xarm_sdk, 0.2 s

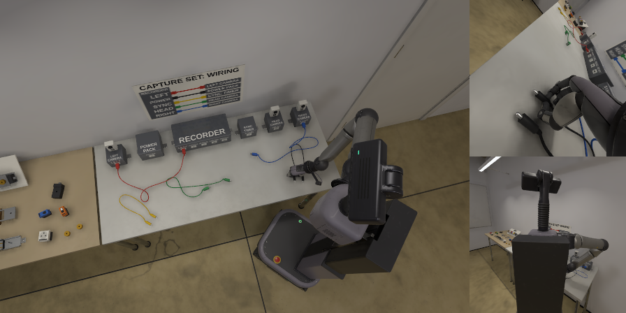R 260 -195 -2, 0 0 -100, 85 53 0, 0, tips 14 31 89, 16 48 91, 5 37 57, -8 34 51. Base. Camera 251 407 1514, 20 -32 -93, -82 -57 1
arm.set_servo_cartesian([259.9, -194.6, -2.0, 179.8, 0.2, 122.3])
arm.set_gripper_position(0)
arm.move_thumb(13.6, 30.5, 88.9)
arm.move_index(15.8, 48.2, 91.1)
arm.move_middle(5.4, 36.5, 57.5)
arm.move_ring(-8.4, 34.0, 51.5)
base.move(0.0, 0.0, 0.0)

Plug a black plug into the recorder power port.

arm.set_servo_cartesian([260.0, -194.4, 0.0, 179.8, 0.2, 122.3])
arm.move_thumb(17.0, 47.0, 79.8)
arm.move_index(19.0, 31.8, 80.7)
arm.move_middle(5.4, 36.5, 55.9)
arm.move_ring(-8.4, 34.0, 49.5)
base.move(0.1, 0.0, 0.0)
